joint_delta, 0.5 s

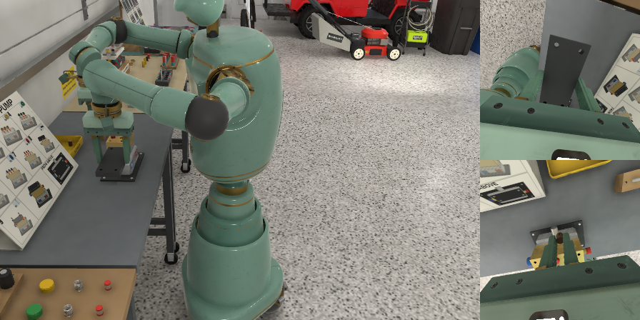R joints 110 16 -97 95 -111 103 58, 465 -26 1013, -1 0 -100, -22 -98 0, 13. L joints 127 70 -107 122 -114 114 -88, 398 320 1053, 0 0 -100, 98 -21 0, 58. Torso joints 303. Base. Camera 331 1276 1567, -24 -84 -49, -97 25 4

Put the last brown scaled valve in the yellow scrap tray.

R465540460416489460393487 L501500500500500501500475 B500500500
